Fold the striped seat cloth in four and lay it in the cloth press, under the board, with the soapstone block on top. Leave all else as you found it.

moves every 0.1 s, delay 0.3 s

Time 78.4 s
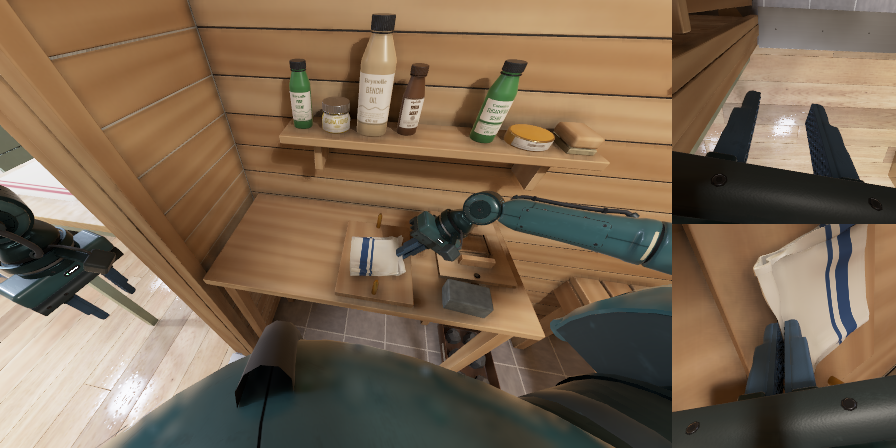C546 R536622338445583510418444514012e617557281 L397600296500600501463501407039e361536231 E488546

R501499499
R502498499
R503497500
R503496500500500500505
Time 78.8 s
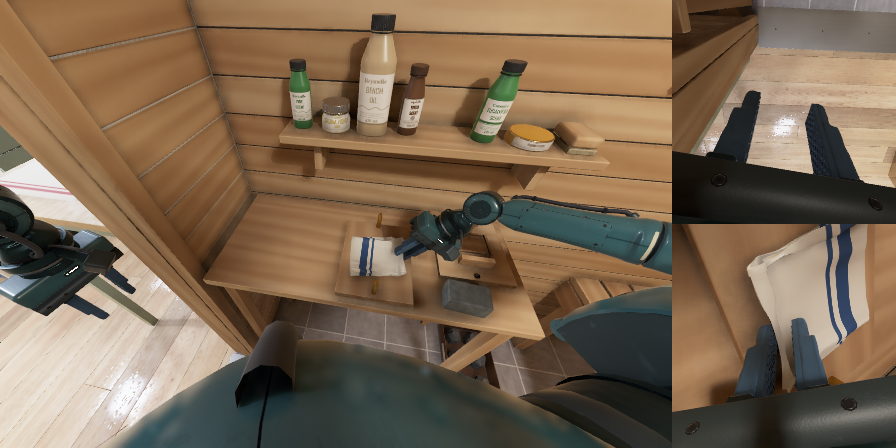C546 R536621337445583510418444514023e618556281 L397600296500600501463501407039e361536231 E488546

R504494500
R505492500
R505492500
R505492499500500500506
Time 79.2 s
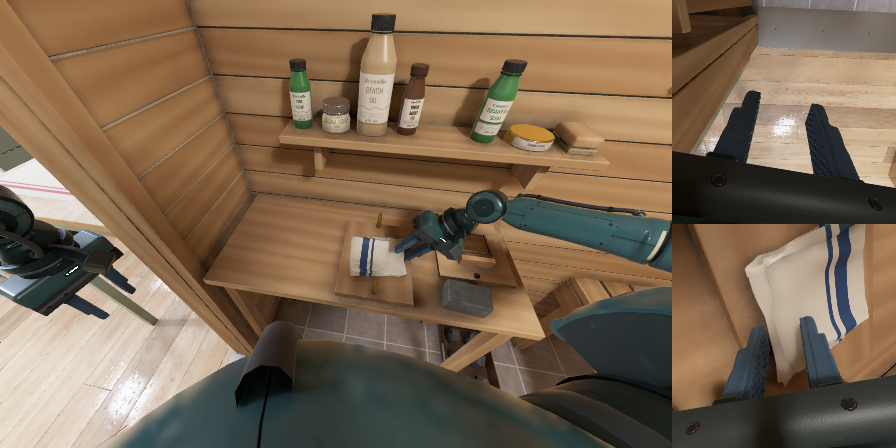C546 R537620337445583510418444514028e618555280 L397600296500600501463501407039e361536231 E488546

R507491499
R508489499
R508489498
R508489497
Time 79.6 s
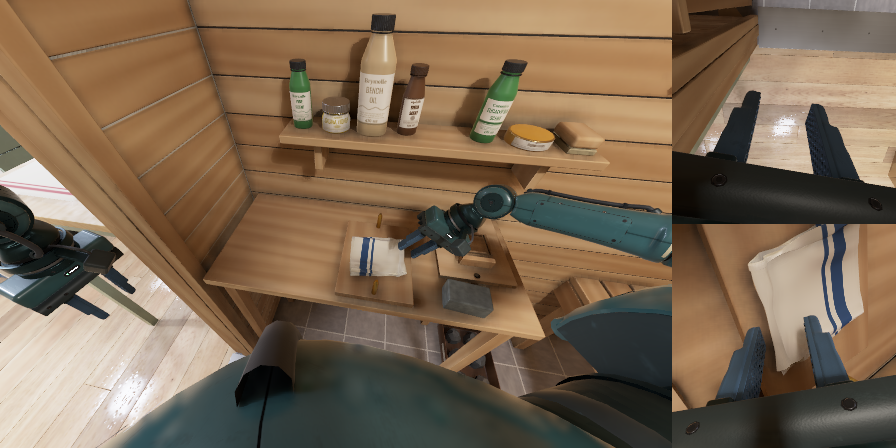C546 R540616337445583510418444514034e620553278 L397600296500600501463501407039e361536231 E488546

R505492498
R502496499
hold
hold
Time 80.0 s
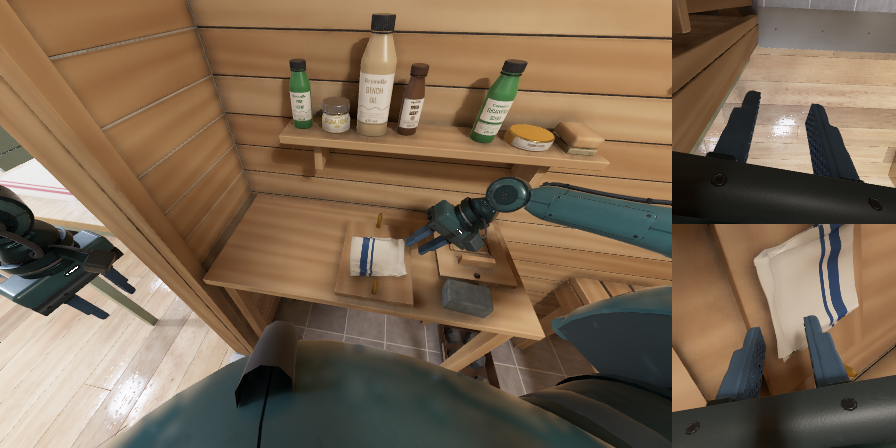C546 R543612336445583510418444514034e621550276 L397600296500600501463501407039e361536231 E488546

R506498500502494497504
R512496499504489494500
R515495499506487492500
R514496499506486492500
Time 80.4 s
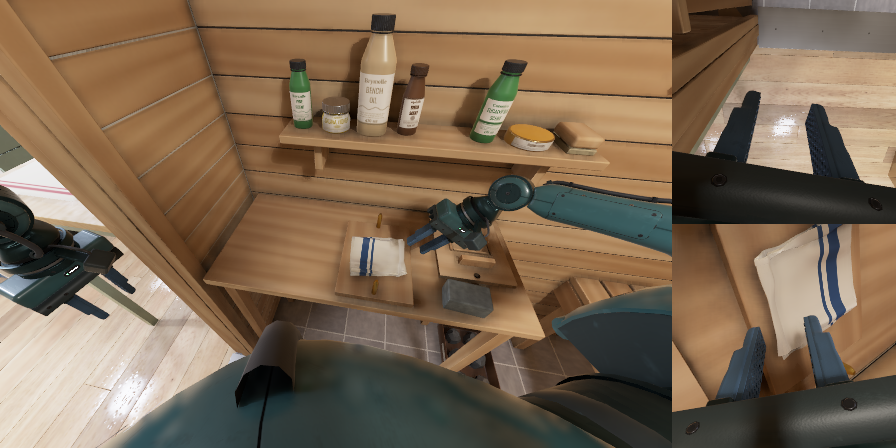C546 R544611336447584509416446509038e621550276 L397600296500600501463501407039e361536231 E488546

R514497499505486493500
R515497499505486493500
R515496499505486492500
R514496500505486492500
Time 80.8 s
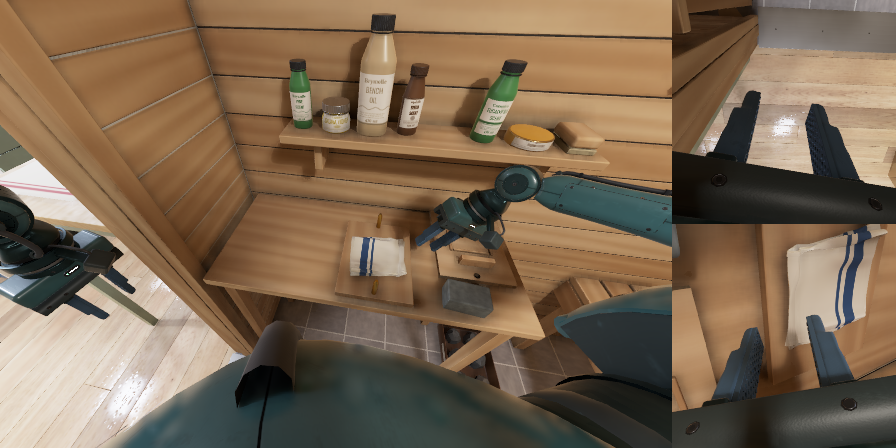C546 R550609335455589506411456487038e622548275 L397600296500600501463501407039e361536231 E488546

R514496500505487492500
R514496499505487493500
R513496499505486493500
R513496500505486492500
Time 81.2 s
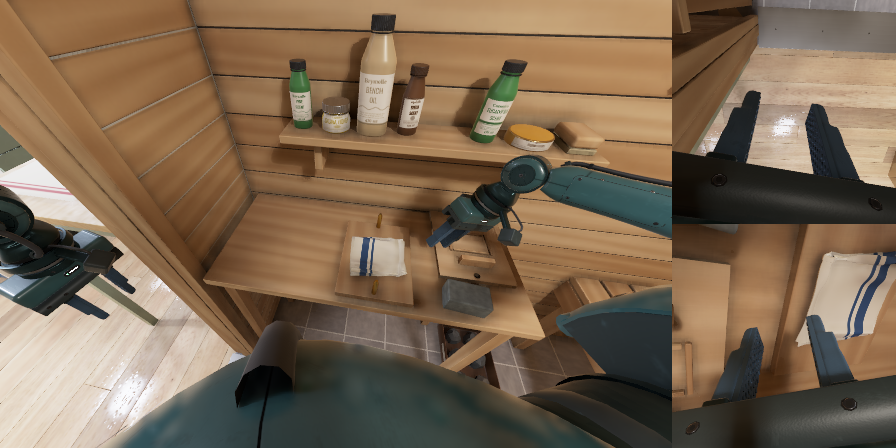C546 R556608335463593505411466469038e622547275 L397600296500600501463501407039e361536231 E488546

R514496500506486492500
R514497499505486493500
R514500499503486494500
R513501499502485494500
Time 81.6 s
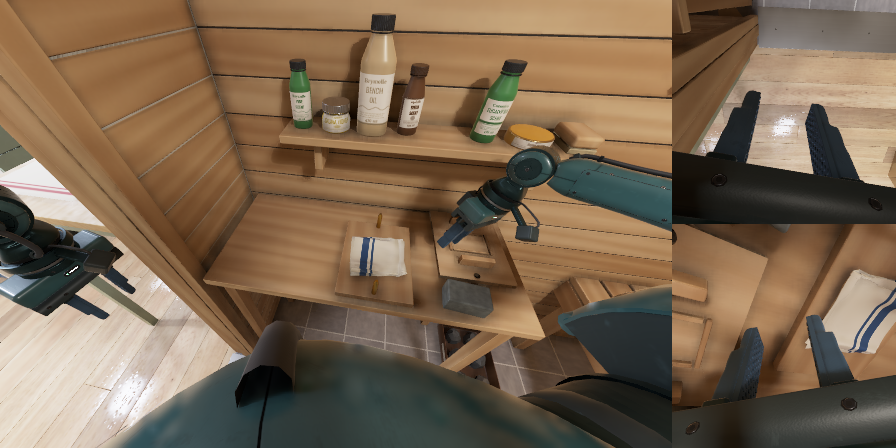C546 R562606335472596505417479449038e623546274 L397600296500600501463501407039e361536231 E488546

R514502499501485495500
R514501499501485495500
R514502500501485495500
R514502500501485495500
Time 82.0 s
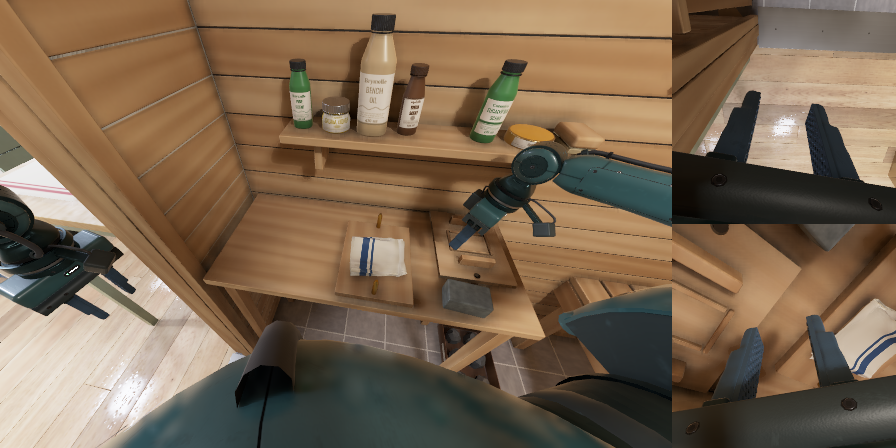C546 R568606335480598503430488429038e623546273 L397600296500600501463501407039e361536231 E488546

R514502500501485495500
R514502500501486494500
R513502500501486494500
R514502499501485495500
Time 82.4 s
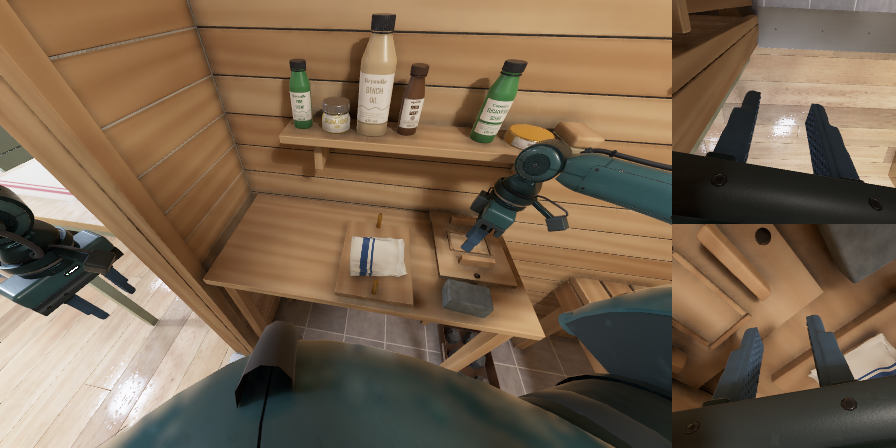C546 R574607335486599501445493417038e623545273 L397600296500600501463501407039e361536231 E488546

R514501499501485495500
R515501499501485495500
R515501500501485495500
R514501501501486495500
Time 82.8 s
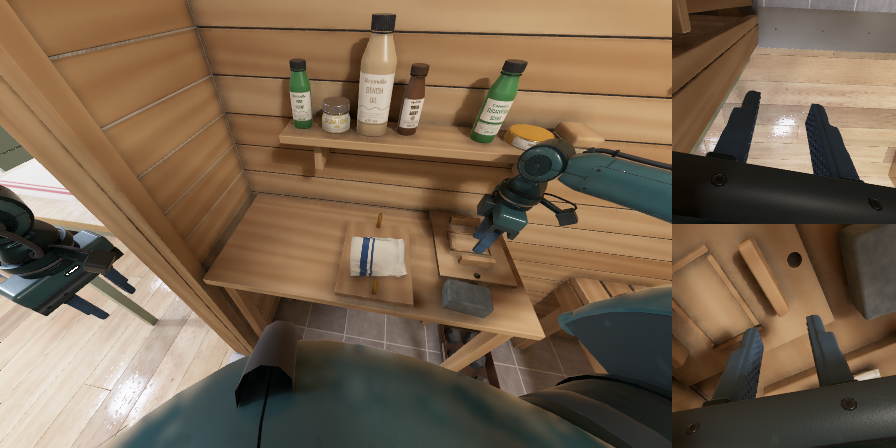C546 R580608335494600501464498407038e623545272 L397600296500600501463501407039e361536231 E488546

R508500501501491497500
hold
R500500500
hold
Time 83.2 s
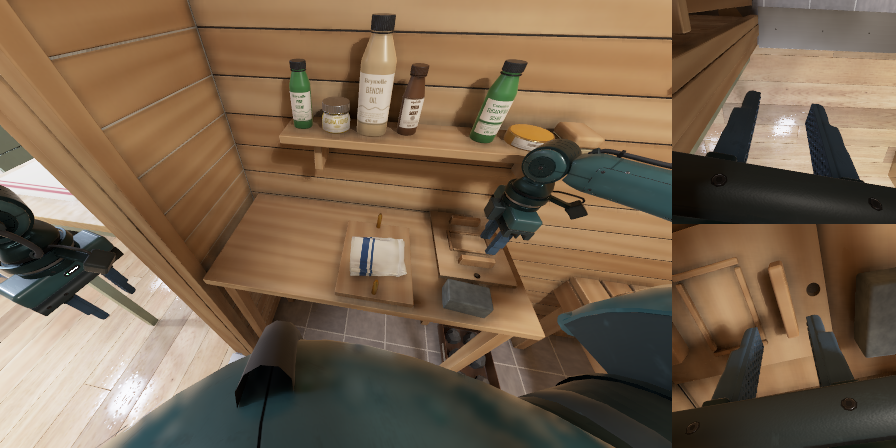C546 R585608335499600501482501402038e623544271 L397600296500600501463501407039e361536231 E488546

R500502500500500500494
R500508500
R501514499
R501517499500501499500
R502518499
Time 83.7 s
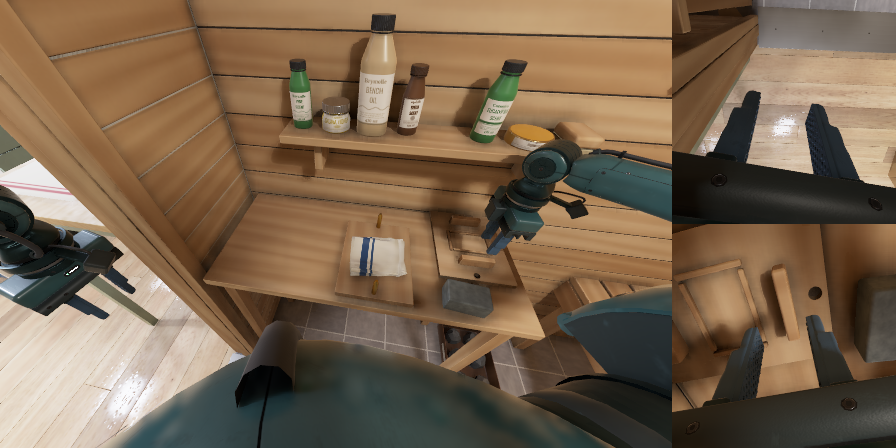C546 R585609335500600502483502402032e623545271 L397600296500600501463501407039e361536231 E488546

R501518500
R500517499
R499514499
R499511500
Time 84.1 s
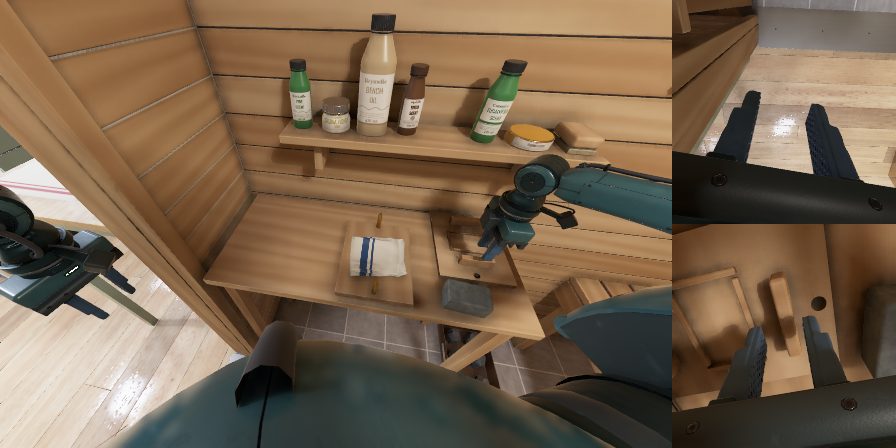C546 R585617335500600502482502402032e623546272 L397600296500600501463501407039e361536231 E488546

R500510500
R500509500500501500500
R500509500
R500508500
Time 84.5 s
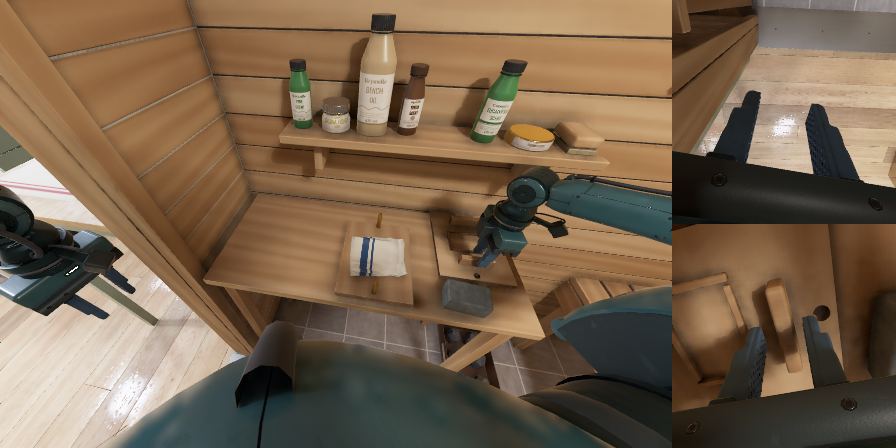C546 R585622334500600502482502402032e623548273 L397600296500600501463501407039e361536231 E488546

R500506500
R500504500
R500503500
R500503500
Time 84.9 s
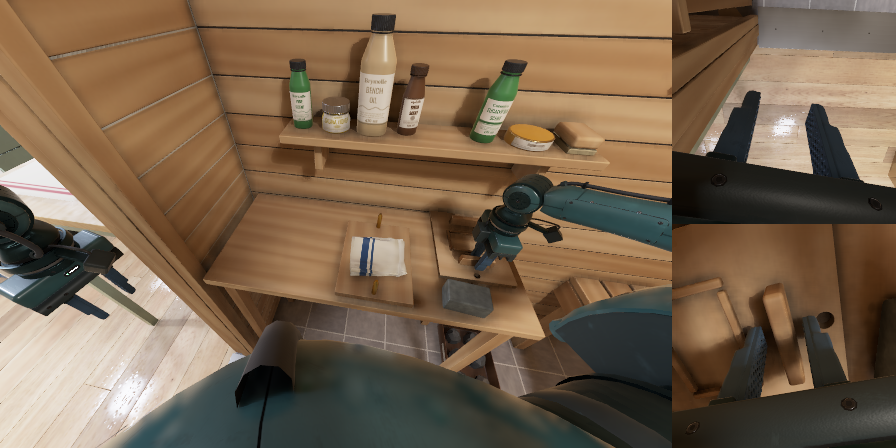C546 R585625334501600502481502402032e622549273 L397600296500600501463501407039e361536231 E488546

hold
hold
hold
R500500500500500501491
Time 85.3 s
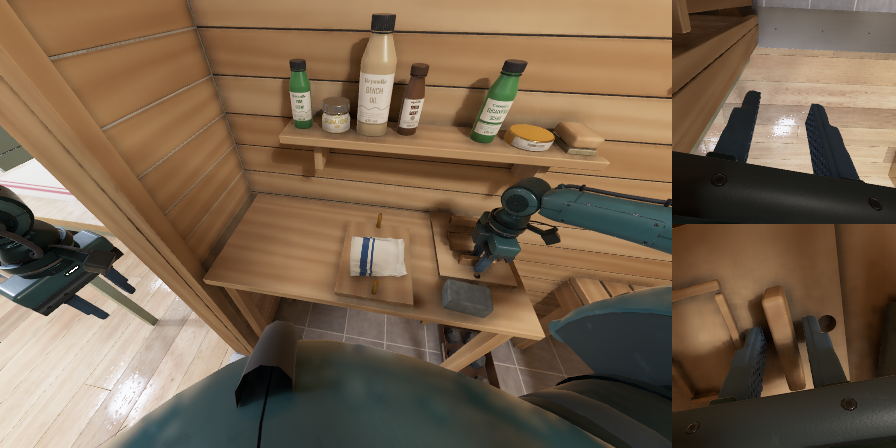C546 R585626334501600502481502402032e622549274 L397600296500600501463501407039e361536231 E488546

R501500499500499501469
hold
hold
hold
hold
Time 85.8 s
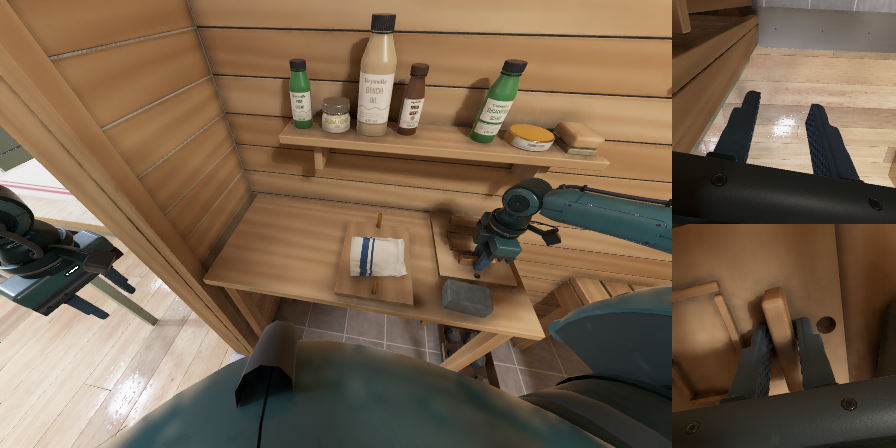C546 R585626334500600502482501402014e622549273 L397600296500600501463501407039e361536231 E488546

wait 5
R499497500
R499495499
R499493498
R500492497
R500490497
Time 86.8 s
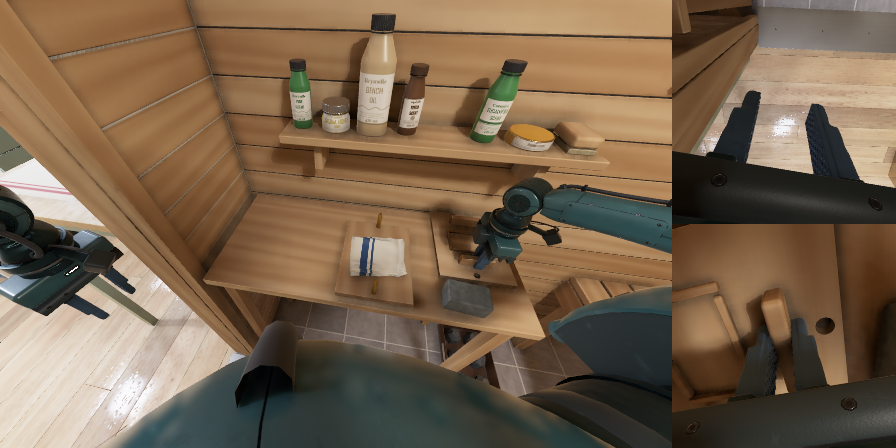C546 R585625333500600501482501402014e622548273 L397600296500600501463501407039e361536231 E488546

R500487497
R500486498
R500487498
R501487497
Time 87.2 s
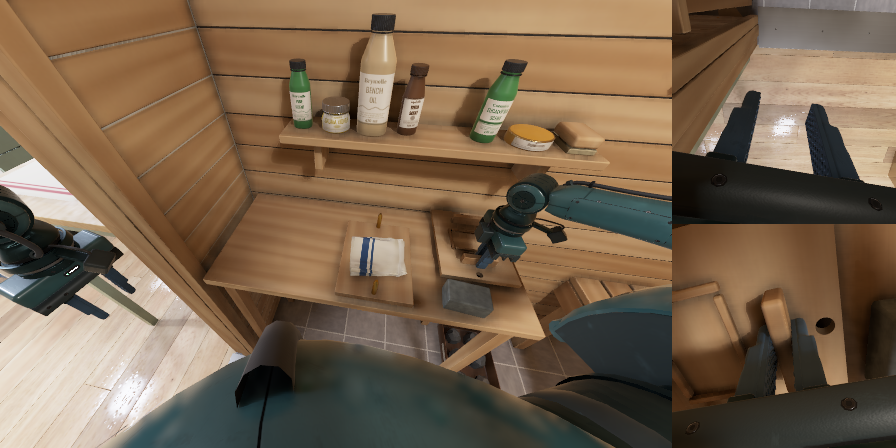C546 R585622332500600501482501402014e623547271 L397600296500600501463501407039e361536231 E488546

R500487496
R499485497
R499483499
R498482499
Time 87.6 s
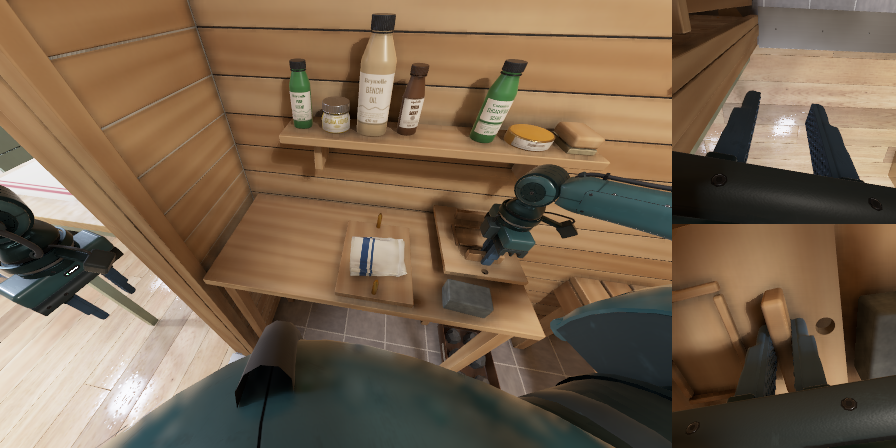C546 R585617331500600501482501402014e624544270 L397600296500600501463501407039e361536231 E488546

R497482498
R497483497
R498483497
R498483497
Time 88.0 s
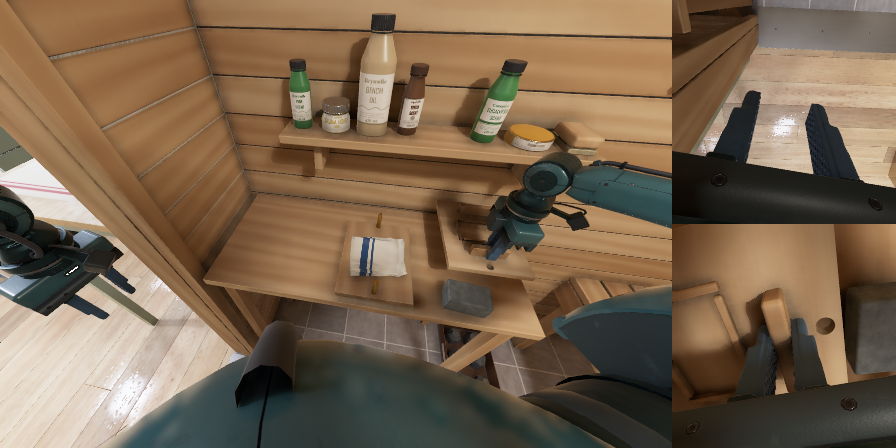C546 R584610330500600501482501402014e624543268 L397600296500600501463501407039e361536231 E488546

R498484498
R498489499
hold
hold
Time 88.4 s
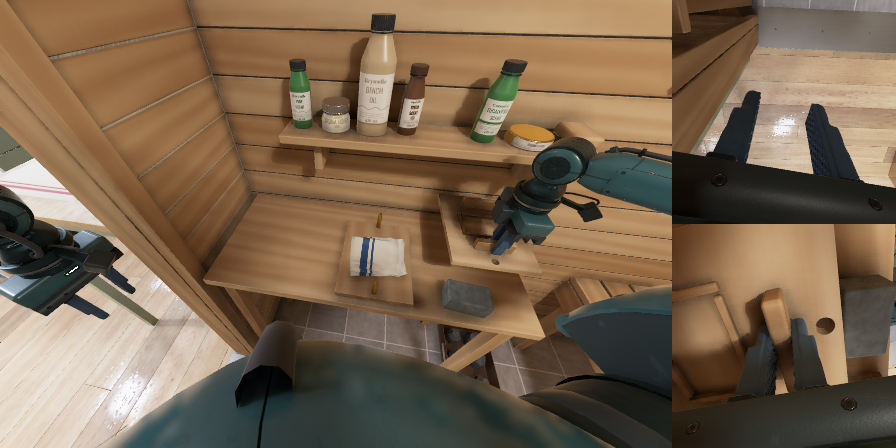C546 R583602329500600501482501402014e625541267 L397600296500600501463501407039e361536231 E488546

hold
R490499498
R481499495
R476499493
R476499492502500500500
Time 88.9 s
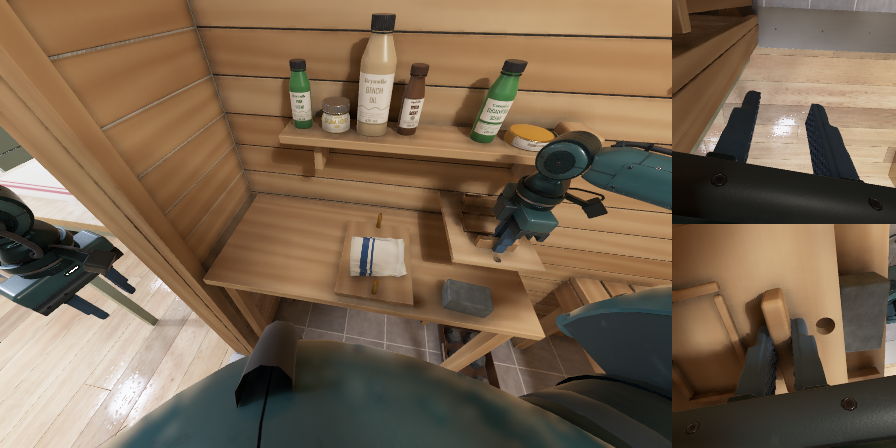C546 R583602329500600501482501402014e625541267 L397600296500600501463501407039e361536231 E488546

R475498493
R476497494
R476498495501499500500e495506514
R476499495
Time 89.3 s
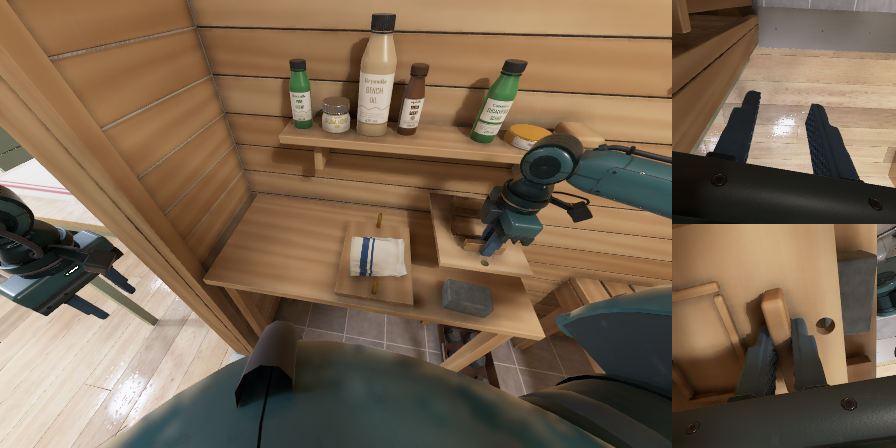C546 R573602326500600502482502402014e623544271 L397600296500600501463501407039e361536231 E488546

R473498497
R470499498
R469499498
R470500498
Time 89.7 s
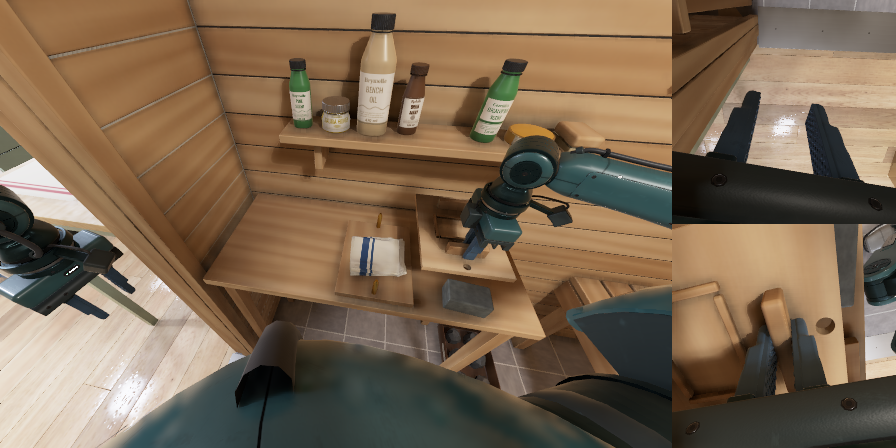C546 R563601323500600502482502402014e621547278 L397600296500600501463501407039e361536231 E488546

R471500498
R471500499
R472499499
R471498499e481507522
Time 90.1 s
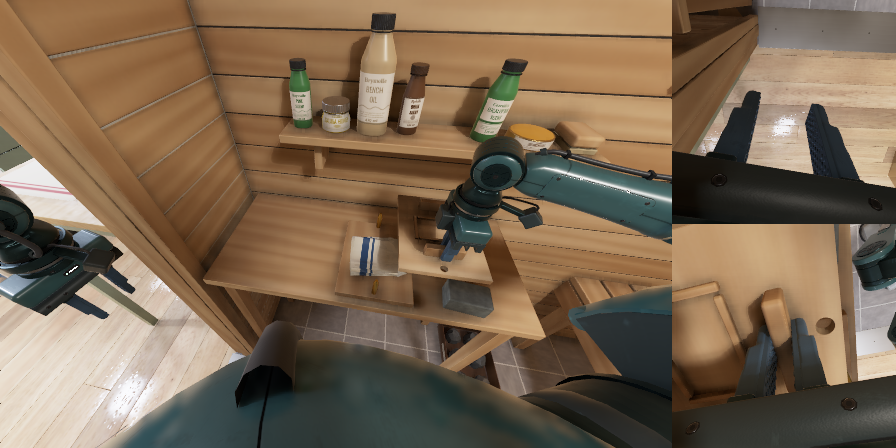C546 R550602322500600502482502402014e614553288 L397600296500600501463501407039e361536231 E488546

R472499498
R473500499
R478501499
R483500499
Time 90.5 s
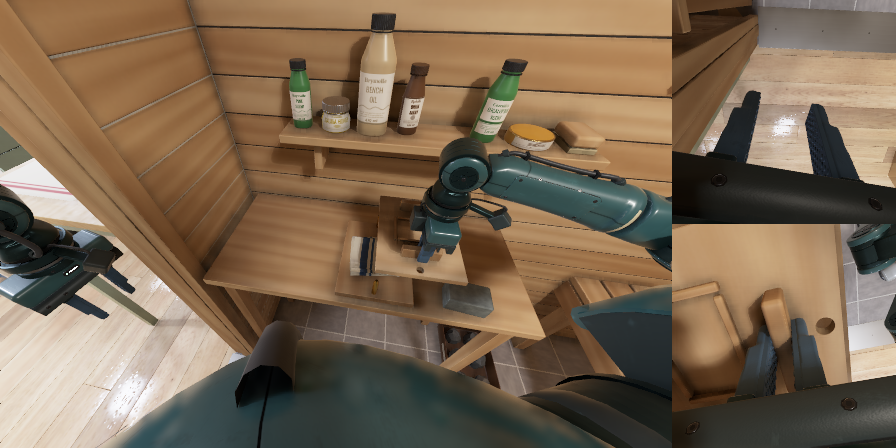C546 R538602322500600502482502402014e606557297 L397600296500600501463501407039e361536231 E488546

R485500500
R485500501
R485500501
R485500500
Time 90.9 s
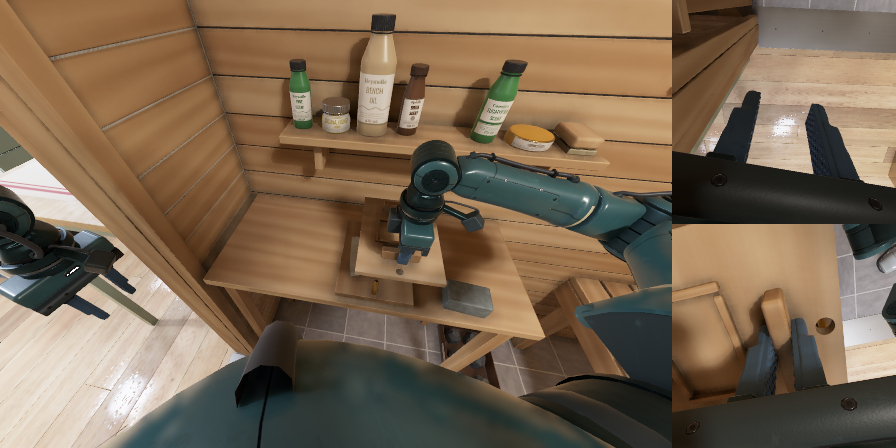C546 R529602321500600502482502402014e600560302 L397600296500600501463501407039e361536231 E488546

R484500500
R484500501
R490502501
R497503501
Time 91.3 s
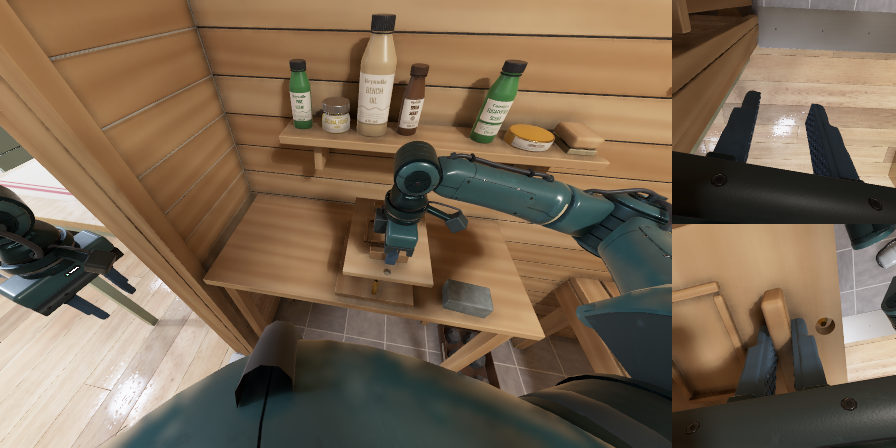C546 R522603322500600502483502402014e594562306 L397600296500600501463501407039e361536231 E488546

R500504500
R500504500
R500504500
R500504500
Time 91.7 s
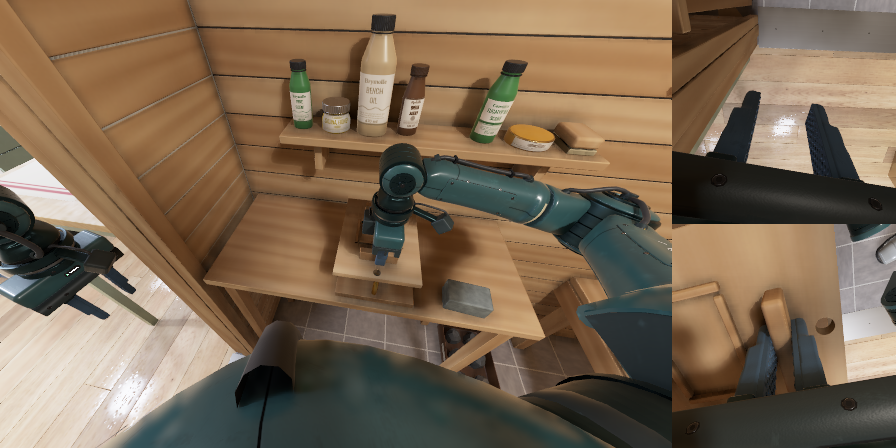C546 R519604322500600502483502402014e591563308 L397600296500600501463501407039e361536231 E488546

hold
hold
hold
R501499500
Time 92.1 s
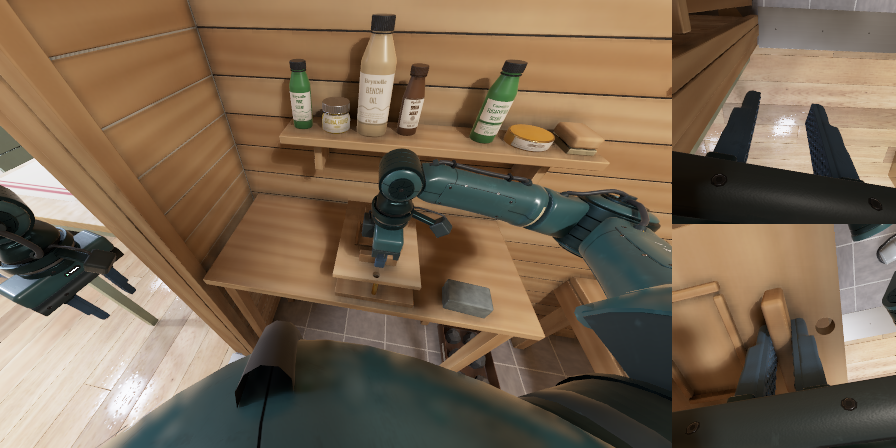C546 R519606322500600502483502402014e591564307 L397600296500600501463501407039e361536231 E488546

R501500500
R502500500
R502500500501501499500
R502500500
R501502499501500500500
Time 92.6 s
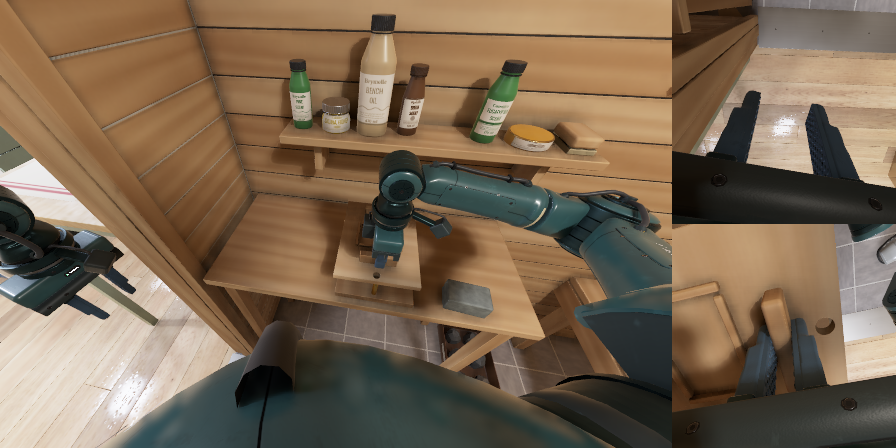C546 R519607322500600502483502402014e592564307 L397600296500600501463501407039e361536231 E488546

R500503499
R500503500
R500503500
R500503500
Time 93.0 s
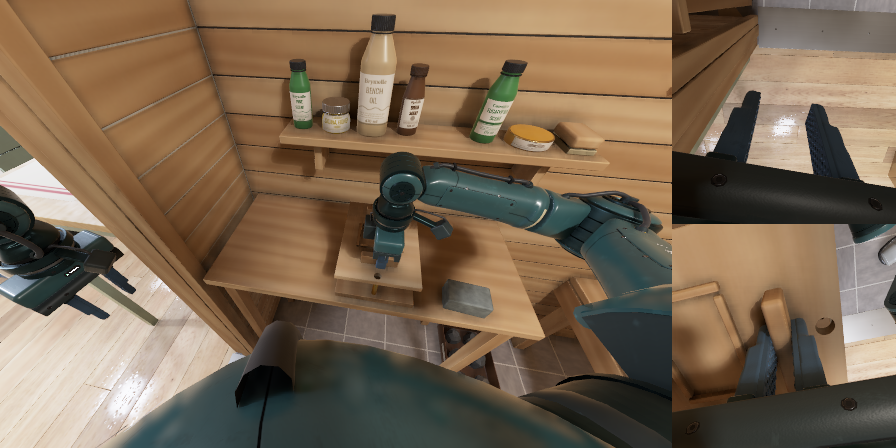C546 R520608322500600503482503402014e592565306 L397600296500600501463501407039e361536231 E488546

R500503500
R501503500
R501503500
R500503500
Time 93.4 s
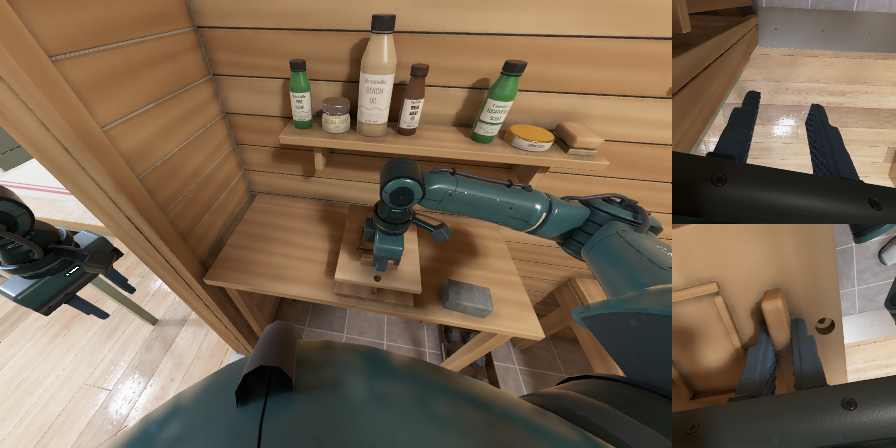C546 R520609321500600503482503402014e592565306 L397600296500600501463501407039e361536231 E488546

R500503500
R500503500
R500503500
R500503500
